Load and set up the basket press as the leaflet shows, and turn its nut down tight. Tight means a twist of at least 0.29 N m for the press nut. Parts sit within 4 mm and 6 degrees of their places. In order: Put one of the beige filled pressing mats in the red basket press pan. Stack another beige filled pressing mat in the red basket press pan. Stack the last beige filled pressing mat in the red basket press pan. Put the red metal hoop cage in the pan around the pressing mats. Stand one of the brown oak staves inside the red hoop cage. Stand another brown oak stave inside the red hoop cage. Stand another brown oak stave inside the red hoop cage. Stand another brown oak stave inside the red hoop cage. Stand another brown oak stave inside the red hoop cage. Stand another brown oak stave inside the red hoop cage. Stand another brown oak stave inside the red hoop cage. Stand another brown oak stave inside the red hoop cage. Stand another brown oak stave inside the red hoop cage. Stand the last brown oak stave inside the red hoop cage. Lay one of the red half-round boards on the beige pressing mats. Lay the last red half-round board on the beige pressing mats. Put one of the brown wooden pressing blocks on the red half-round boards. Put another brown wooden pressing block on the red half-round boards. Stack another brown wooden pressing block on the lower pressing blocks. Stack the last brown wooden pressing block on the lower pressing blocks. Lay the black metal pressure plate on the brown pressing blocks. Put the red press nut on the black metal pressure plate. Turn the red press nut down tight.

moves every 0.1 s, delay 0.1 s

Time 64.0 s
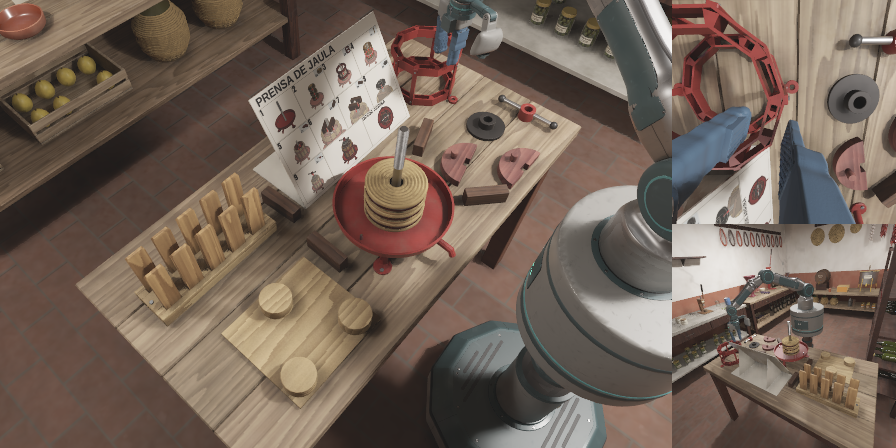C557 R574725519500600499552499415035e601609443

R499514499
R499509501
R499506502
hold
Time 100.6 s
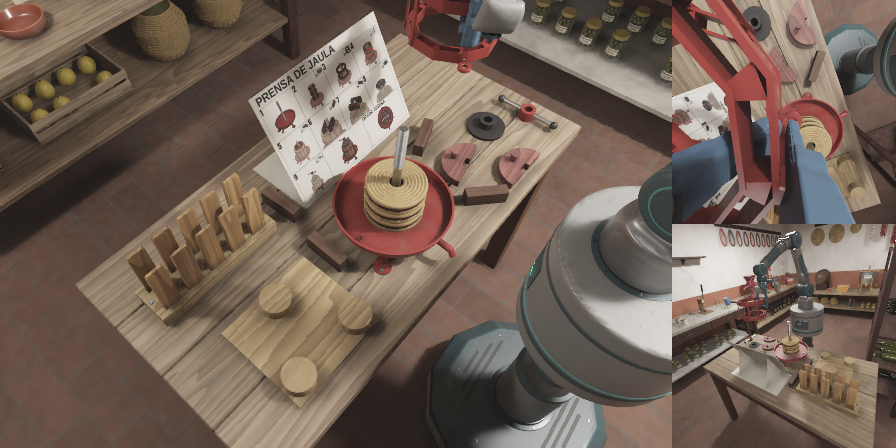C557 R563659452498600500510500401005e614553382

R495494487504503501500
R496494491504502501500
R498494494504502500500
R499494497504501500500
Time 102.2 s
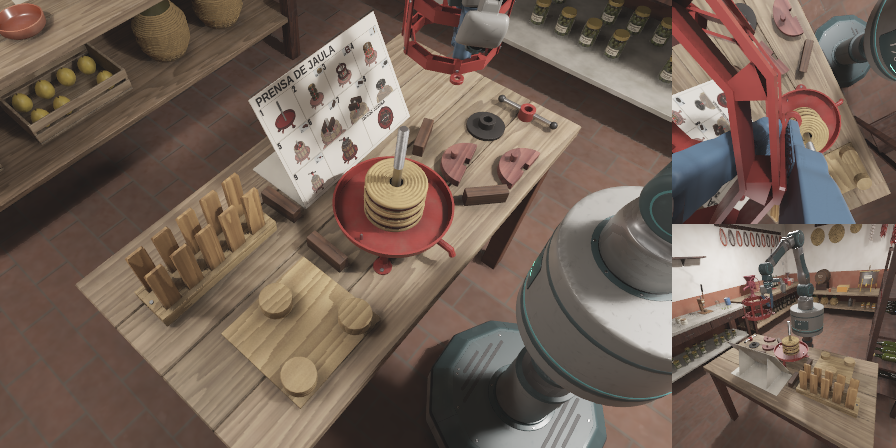C557 R558659443500600500500500400005e614552378

R485496482504506500500
R483496481504508501500
R481496479504509501500
R479496478504510500500
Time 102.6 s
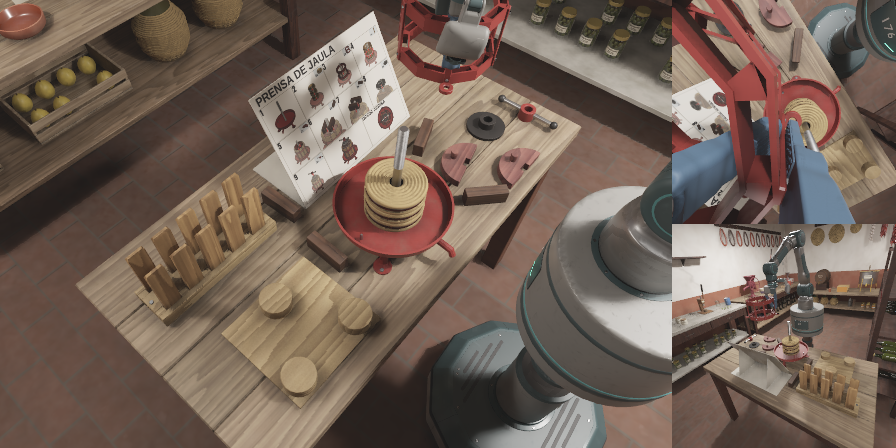C557 R552659436500600501489501401005e612551375

R477496476504510500500
R477496475503510500500
R478496474503510500500
R479497474504510500500
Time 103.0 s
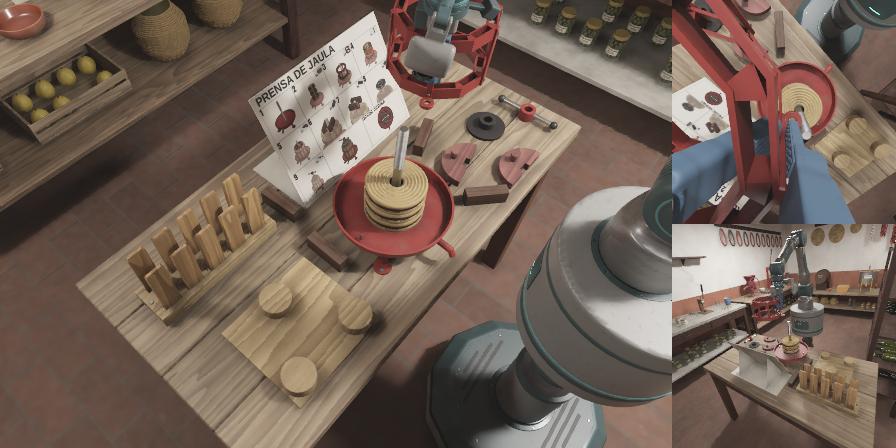C557 R542659426500600501473501404005e610552373

R479497474504510500500
R478496474503510500500
R478495475503510500500
R479497475503510499500
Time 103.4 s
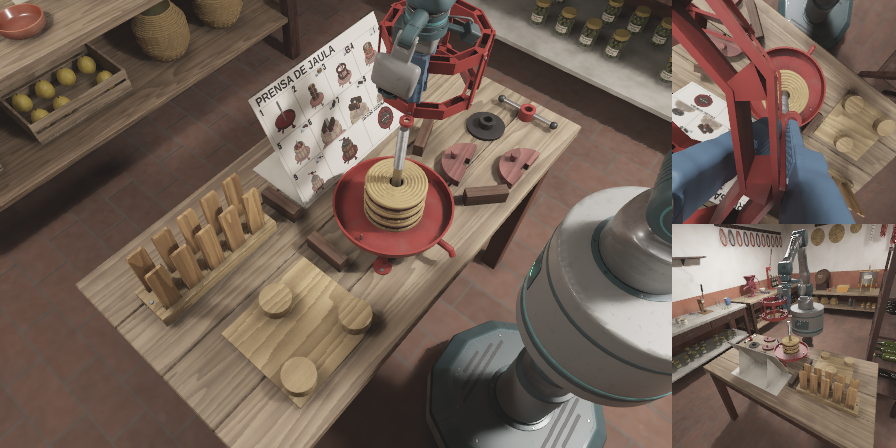C557 R533660415499600501457501410005e607552371

R479500476503510499500
R479503477503510499500
R481508480503509499500
R484514483503508499500
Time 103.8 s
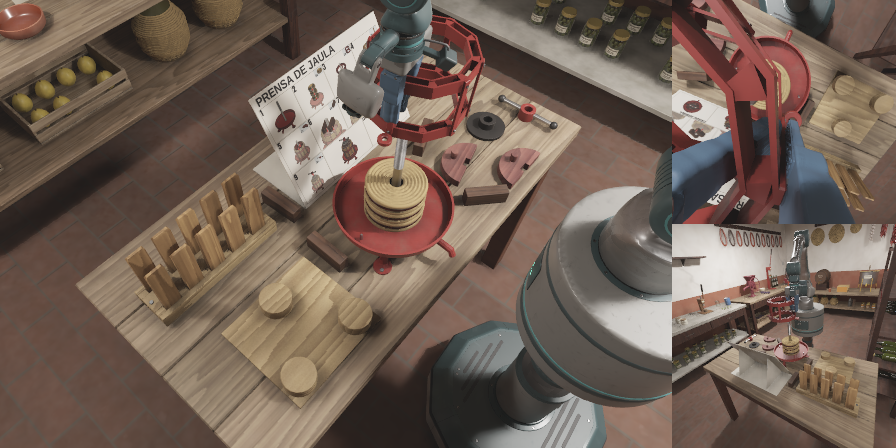C557 R523662404499600502443500418005e601553369

R489521487502506498500
R493525492502504498500
R497528497503502498500
R501529499
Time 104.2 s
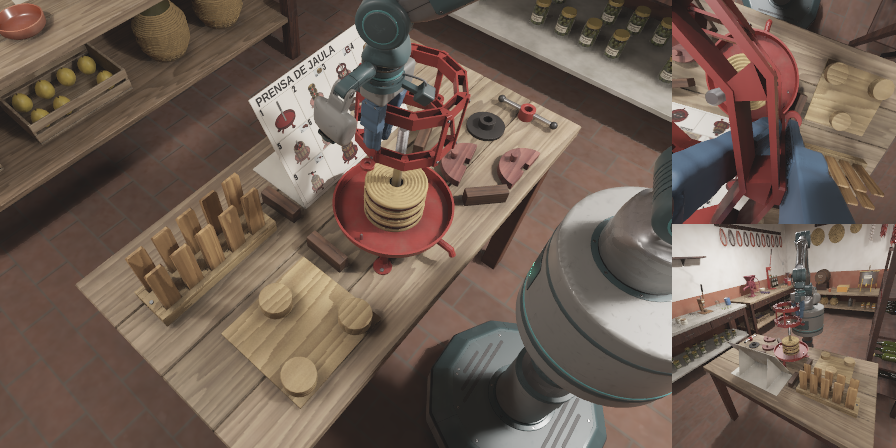C557 R516672398497600501435499424005e594556370

R503530500
R502528501
R503525501
R504522501
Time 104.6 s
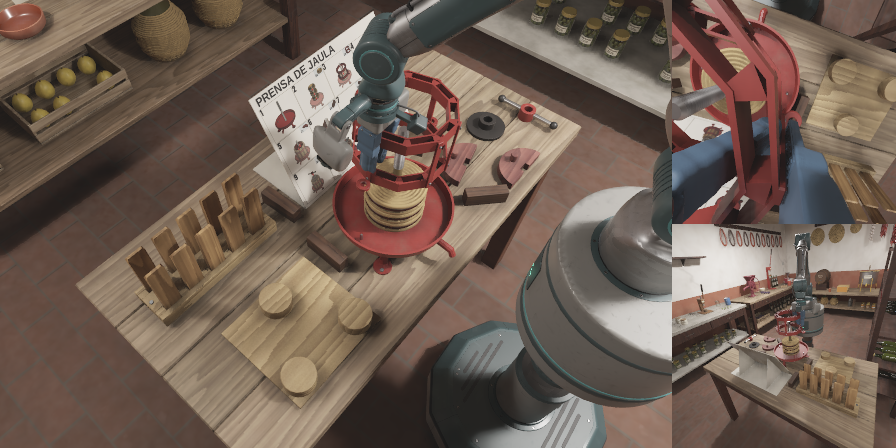C557 R516686398497600501435499424005e586560372

R504518501
R503515500
R503512500
R502509500
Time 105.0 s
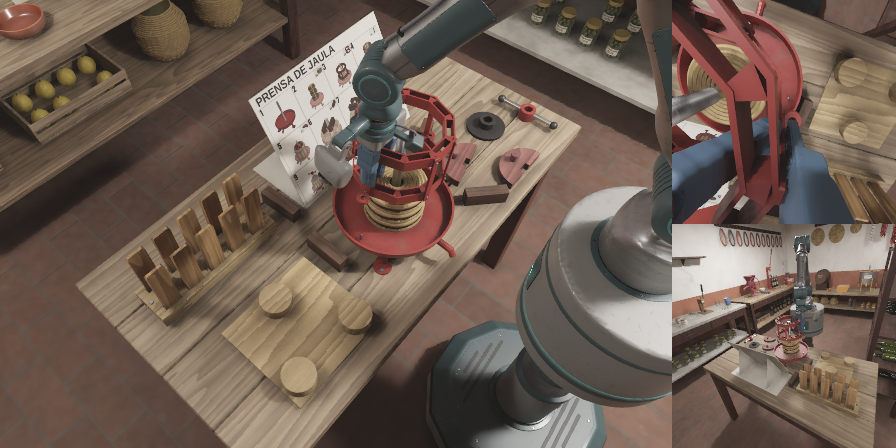C557 R516697398497600501435499424005e581564374

R502505500
R502501500
hold
R503496501503500496500
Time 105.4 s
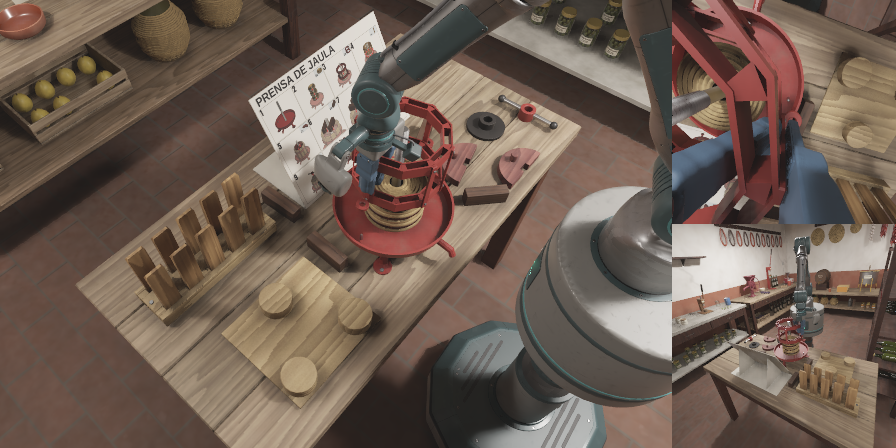C557 R516701398497600501435499424005e578566375

R502495501503500495500
R502495500502500496500
R502495500
hold
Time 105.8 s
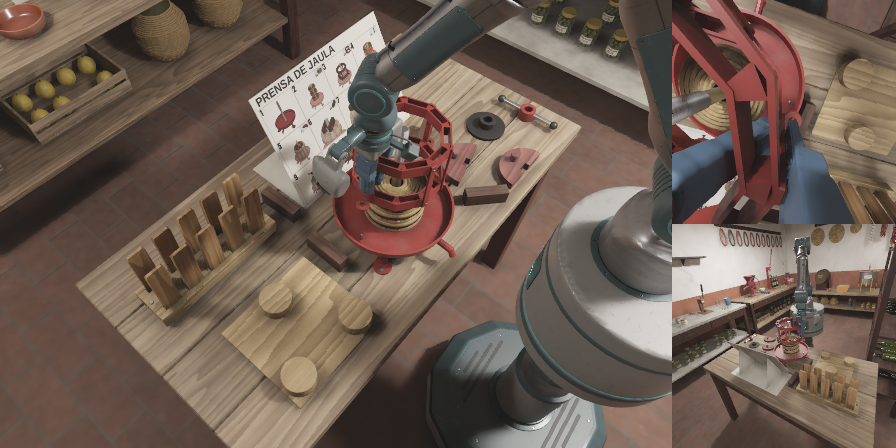C557 R516701398499600501435500424005e577566375

hold
R502495500503500496500
R502496500
R502497500
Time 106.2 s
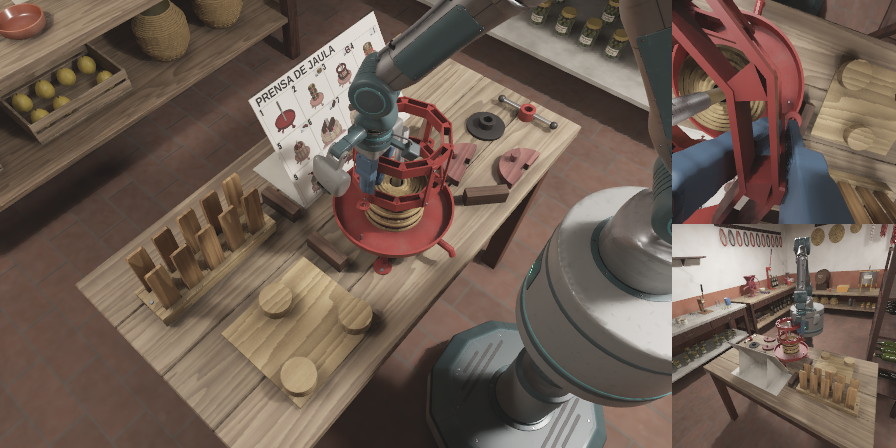C557 R516701398500600501435500424005e577566376

R502499501
R503501501
R503504501503501497500
R503505501
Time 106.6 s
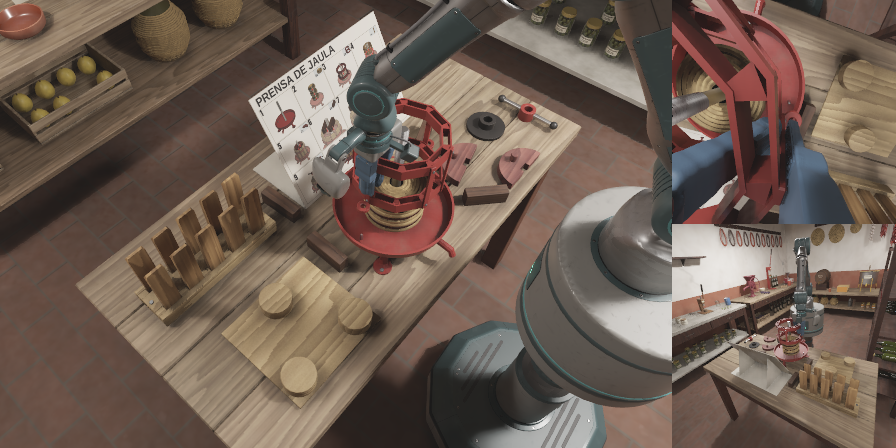C557 R516703398500600501435500424005e576567376

R503505502502500497500
R503505502
R503506501
R503506500
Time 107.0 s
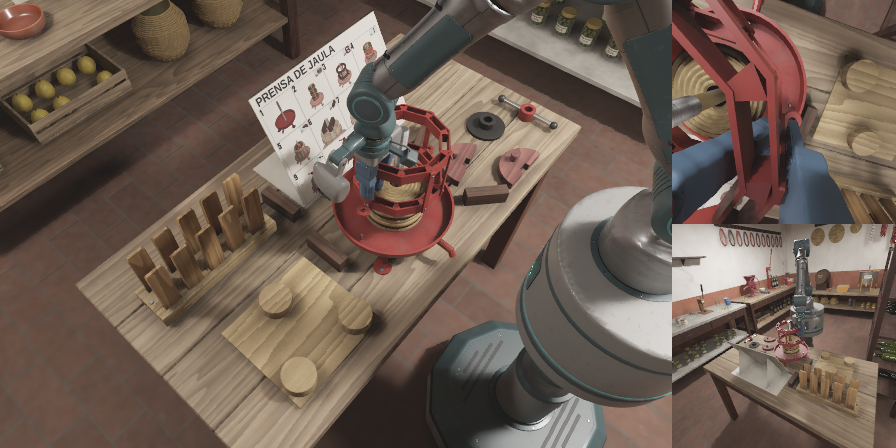C557 R516707399500600499434500425005e573569377

R503506500
R503505501502500498500
R503504502
R504504503502500498500
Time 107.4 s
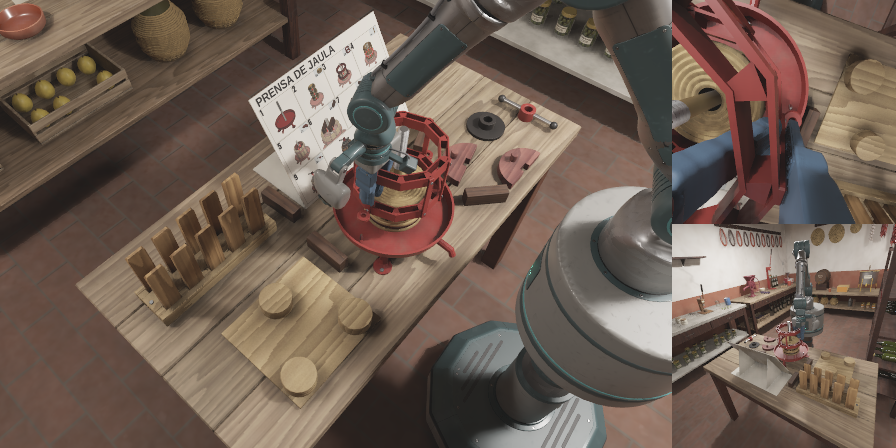C557 R516712399500600499434499425005e571571379

R504503502502500498500
R503502501501500499500
R503500501
R504499501502500498500
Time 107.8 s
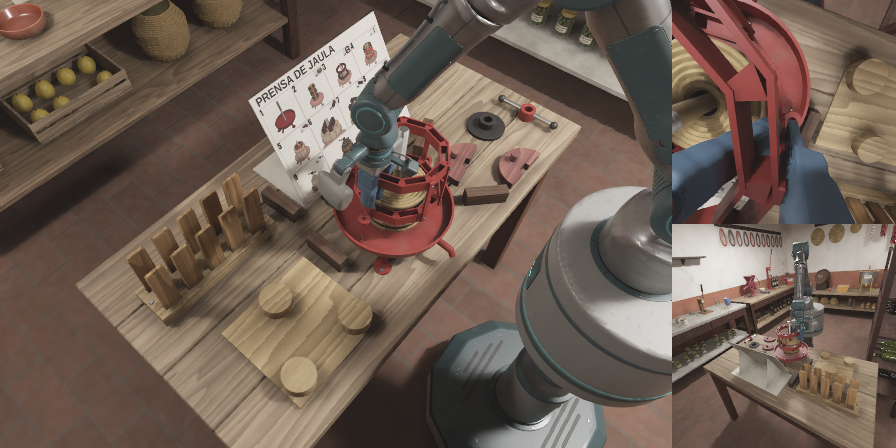C557 R517715400498600497434496425005e570573381

R503499501502500498500
R503500502
hold
R502497501
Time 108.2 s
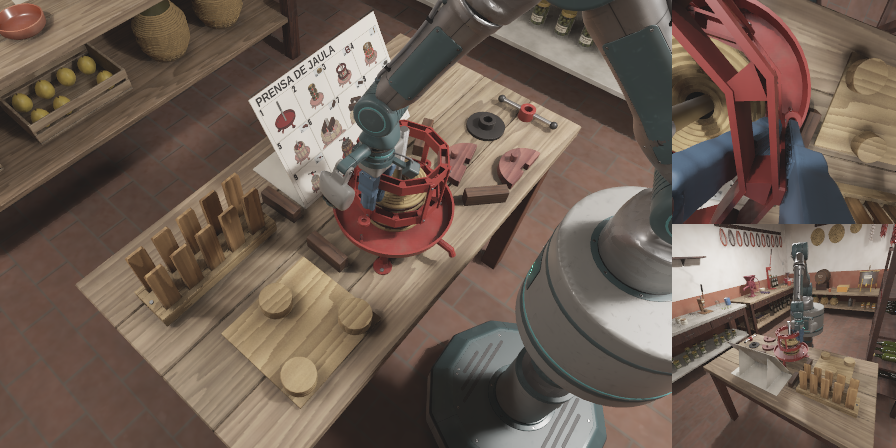C557 R517717400497600495434495425005e569574382

R502496501503500498500
hold
hold
R503495500
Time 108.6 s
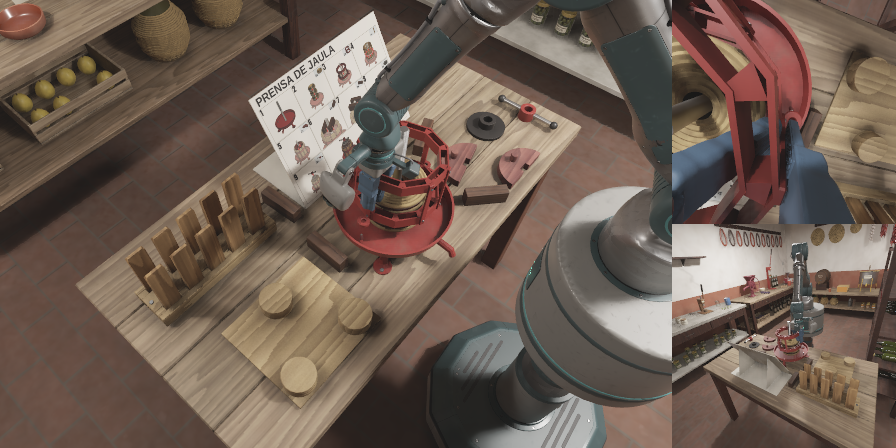C557 R517718400496600495434494425005e569574382

R503499500499500500514
R503499500499500500506
R503497501
hold
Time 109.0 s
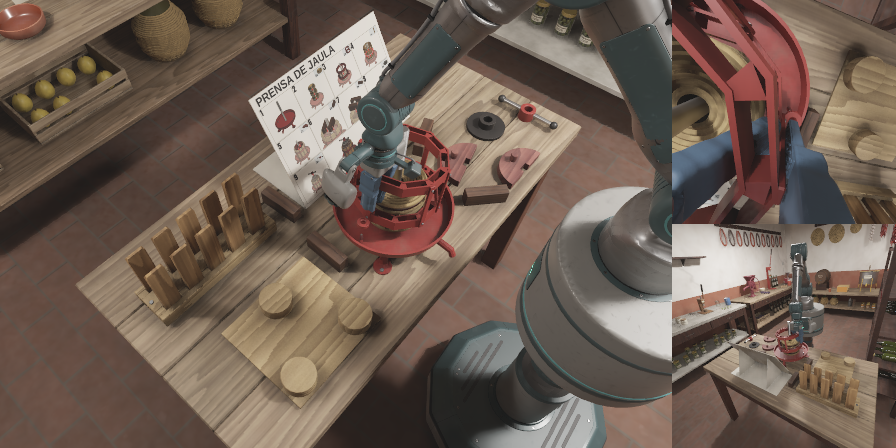C557 R517719400494599492434490425014e569575384

hold
R501496499502500498496
hold
hold
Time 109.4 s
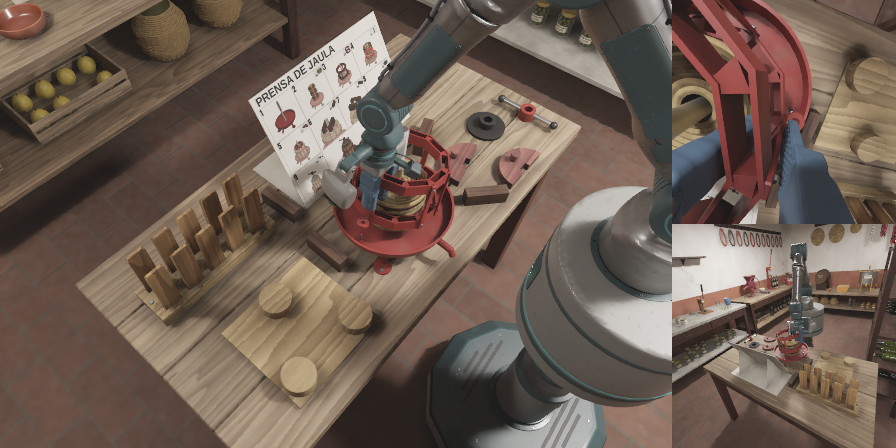C557 R517719400495600493434491425015e569575383

R502495500502500498500
R503495500
R504495501503500498500
R505496502
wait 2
